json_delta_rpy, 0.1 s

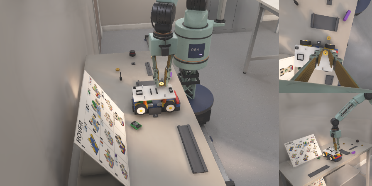R 813 -387 121, 0 0 -100, -3 100 0, 29. Base. Camera 1847 -574 798, -81 6 -58, 9 100 -3

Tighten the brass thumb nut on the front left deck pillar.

{"arm": {"position": {"x": 0.0, "y": 0.0, "z": 0.8}, "rotation": {"roll": 0.0, "pitch": 0.0, "yaw": 8.7}}}
